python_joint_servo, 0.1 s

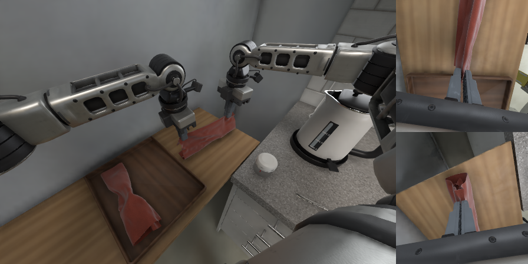R joints 96 56 -100 90 -84 81 -70, 484 -302 100, 2 6 -100, -97 -23 -3, 2. L joints 85 -2 -85 77 -98 88 1, 433 -107 107, 5 -11 -99, -97 -22 -3, 6. Torso joints 478. Base. Head -22 45. Camera 115 -31 444, 66 -27 -71, -38 -93 0
right.servo_j([1.668, 0.981, -1.753, 1.579, -1.473, 1.421, -1.214])
right.gripper.move(0.002)
left.servo_j([1.477, -0.031, -1.478, 1.349, -1.714, 1.528, 0.024])
left.gripper.move(0.006)
torso.move(0.478)
base.move(0.000, 0.000, 0.000)
head.move(-0.384, 0.785)

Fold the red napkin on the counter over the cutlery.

right.servo_j([1.667, 0.909, -1.762, 1.486, -1.442, 1.498, -1.235])
right.gripper.move(0.000)
left.servo_j([1.455, -0.026, -1.445, 1.287, -1.656, 1.533, -0.038])
head.move(-0.383, 0.785)
